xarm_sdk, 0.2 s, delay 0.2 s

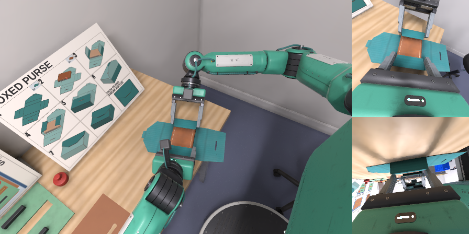R 482 -197 42, -28 77 -57, -94 -35 -1, 81. L 447 -99 42, 29 -77 -57, -94 -35 0, 81. Base. Camera 275 134 645, 34 -46 -82, -85 -52 -6
right.set_servo_cartesian([482.3, -197.1, 41.9, -179.2, 55.3, -69.0])
right.set_gripper_position(629)
left.set_servo_cartesian([447.1, -98.9, 42.3, -179.7, -55.1, -69.8])
left.set_gripper_position(623)
base.move(0.0, 0.0, 0.0)

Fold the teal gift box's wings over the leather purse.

right.set_servo_cartesian([483.8, -201.5, 38.4, -179.0, 55.1, -69.0])
right.set_gripper_position(609)
left.set_servo_cartesian([445.4, -95.2, 38.8, -179.9, -55.0, -69.6])
left.set_gripper_position(605)
base.move(-0.1, 0.1, 0.0)
